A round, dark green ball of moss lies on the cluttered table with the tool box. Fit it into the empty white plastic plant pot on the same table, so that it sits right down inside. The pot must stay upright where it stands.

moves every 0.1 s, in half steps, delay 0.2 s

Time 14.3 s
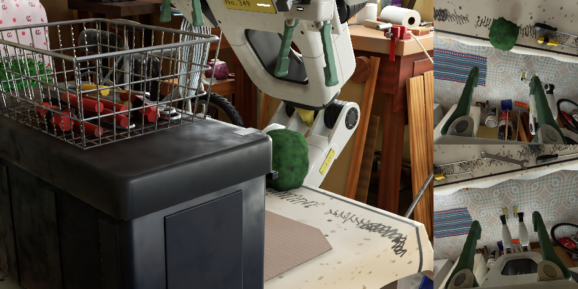C518 R477558692500600500433500574124e441477755 L547575590500600500433500574124e609487626

hold
L500508492496500504500
L497520480489502513500e538512504
L497526474483504521500e561520509
L497524474479504525500e575528512
L495524476478504527500e583548507
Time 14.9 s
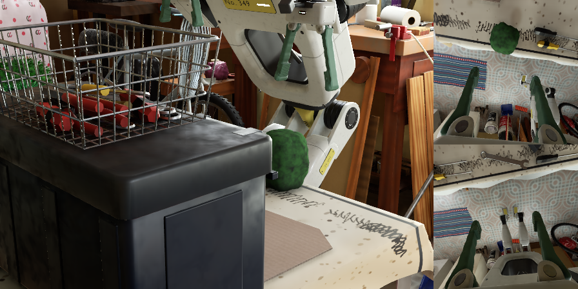C518 R477558692500600500433500574124e441477755 L546578587494600495434500575124e613488626

L491524477478504529500e586568501
L489524477478506529500e584588497
L489524477478504529500e578606496
L491522480481504523500e562606494
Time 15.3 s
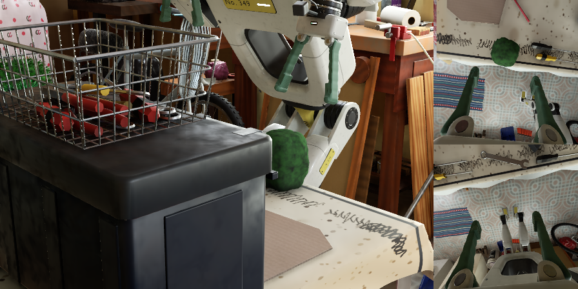C518 R477558692500600500433500574124e440477755 L545583582474595480436499577124e629497627

L493514486487502517500
L494510492491502511500
L494508492491502511500e522546505
L494508492491502511500e523528511
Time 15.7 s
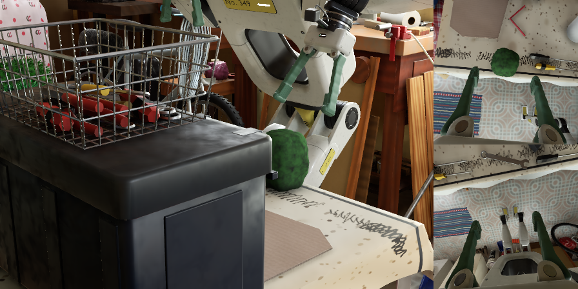C518 R477558692500600500433500574124e440477755 L543586578460586470438499579124e642518627

L492510492491502511500e523518513
L487518491491502513500e519504515
L485520487489502513500e517492517
L491512490492500508500e513490513
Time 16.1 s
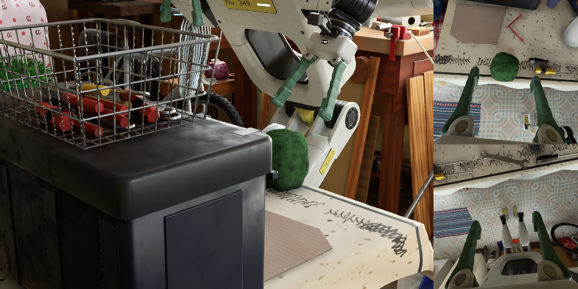C518 R477558692500600500433500574124e441477755 L541589577453581465440500580124e647526628

Le506498506
hold
L500500500
L500504498
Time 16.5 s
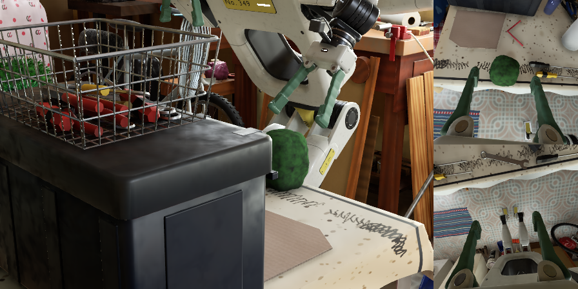C518 R477558692500600500433500574124e441477755 L540591575449577462440500580124e649525630

L492510494502500498500
L485516491504500496500
L483522485504500496500
L485526483504498494500
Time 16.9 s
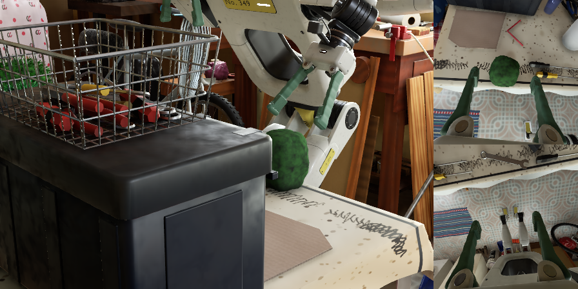C518 R477558692500600500433500574124e441477755 L539592575449577462440500580124e648527629

L481534483504498494500e450620463
L477542483e452582473
L477536485500500496500e467540482
L483528491e477526489
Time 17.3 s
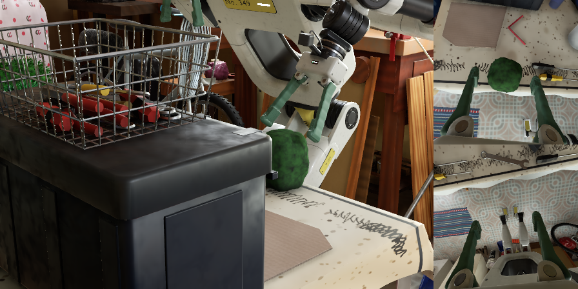C518 R477558692500600500433500574124e441477755 L535598571452580465440499580124e640548622

L492512494
hold
L500500500
hold
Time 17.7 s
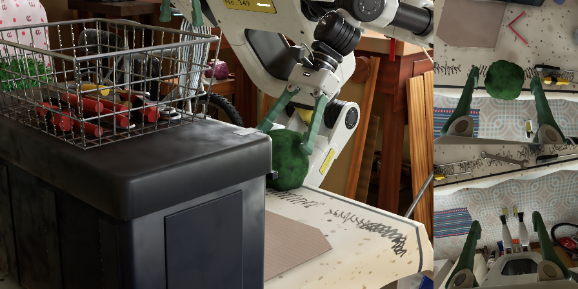C518 R477558692500600500433500574124e441477755 L532603569453581465440500580124e635555619

L500500500500500500460
L500500500500500500460
L500500500500500500460
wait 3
L500500500500500500460
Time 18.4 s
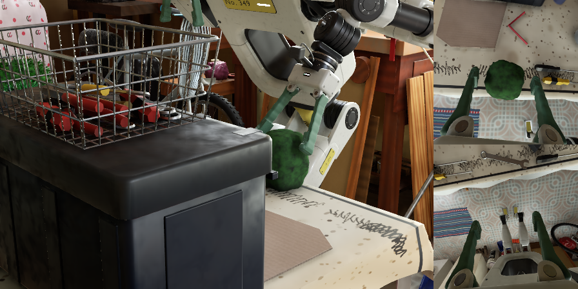C518 R477558692500600500433500574124e441477755 L532603569453581464440500580121e635555619

L500500500500500500460
L500500500500500500460
L500500500500500500490
L500500500500500500490
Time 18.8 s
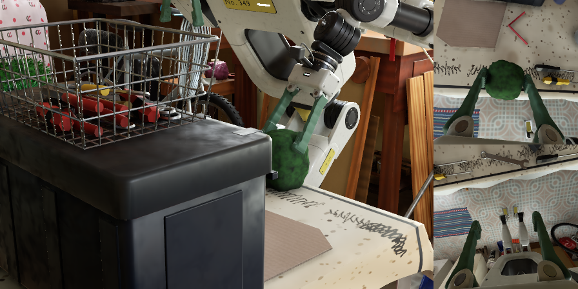C518 R477558692500600500433500574124e441477755 L532603569453581464440500580085e635555619

L500500500500500500490
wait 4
L500474500e496492496
L500452500e492486492
L502448500e487488491
L500458500
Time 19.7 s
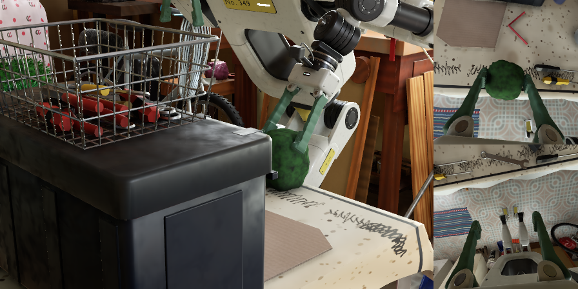C518 R477558692500600500433500574124e441477755 L532602569453581464440500580085e635554619

L500462500
L498462500e490488493
L498462500e494474494
L496462500e498470496
